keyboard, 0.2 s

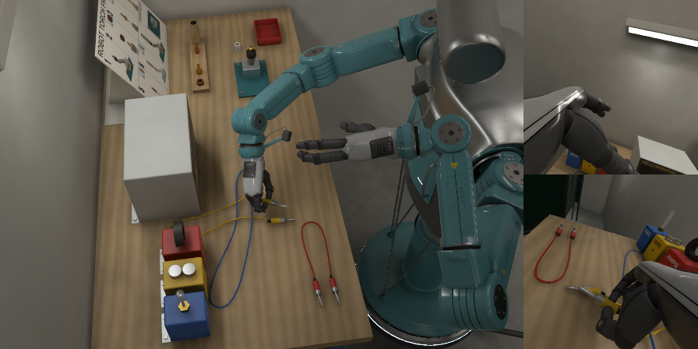R -19 1216 802, 31 94 -11, -34 0 -94, 1, tips 19 35 106, 18 58 108, 6 45 63. L 95 812 682, -66 48 58, 73 22 65, 96, tips 15 12 123, 21 -106 124, 4 -106 125. Base. Camera 1244, -2 80 59, 100 3 0

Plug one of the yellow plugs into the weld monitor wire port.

R> a1 r1 w1 e1 l1 x1
